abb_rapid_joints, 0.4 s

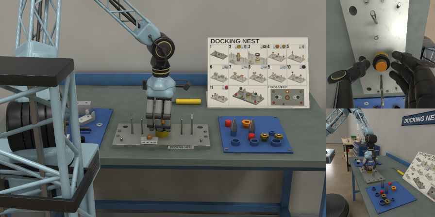R joints -17 37 -55 122 44 44 115, 537 -245 62, 0 0 -100, -100 3 0, 54, tips 0 -40 176, 30 37 178, 0 38 178, -30 36 178. Torso joints 478. Base. Camera -911 -462 750, 91 13 -40, 14 -99 -1
MoveAbsJ [-17.3,36.6,-55.2,122.1,44.4,44.1,115.1], vmax, fine, tool0;
g_MoveTo 54.0;
Set_thumb [0.0,-39.6,175.8];
Set_index [30.3,37.1,177.9];
Set_middle [0.0,37.7,178.2];
Set_ring [-30.3,36.1,177.7];
Set_torso [478.3];
Set_base [0.0,0.0,0.0];

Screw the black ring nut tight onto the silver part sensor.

MoveAbsJ [-10.3,31.3,-45.4,122.3,35.2,39.9,77.7], vmax, fine, tool0;
g_MoveTo 53.1;
Set_thumb [0.0,-39.7,176.0];
Set_index [30.3,37.4,178.5];
Set_middle [0.0,37.7,178.3];
Set_ring [-30.3,36.0,177.3];
Set_base [-0.2,0.0,0.0];
